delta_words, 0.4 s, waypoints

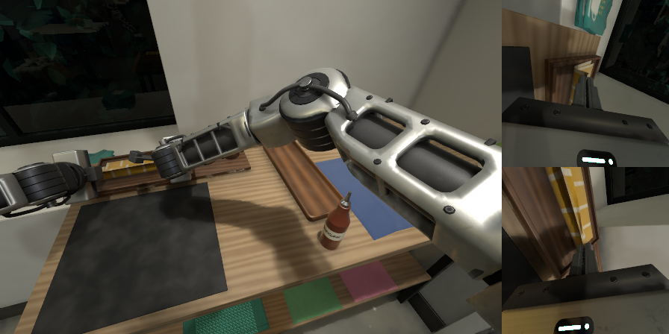R -201 386 502, -22 57 79, -16 -82 55, 2. L -405 382 433, -22 57 79, -16 -82 55, 2. Base. Camera 1238, 0 64 77, 100 0 0

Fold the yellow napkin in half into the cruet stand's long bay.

R right 5 down 13 near 15 tipaway 0 close 2 L right 4 down 13 near 17 tipaway 0 close 2
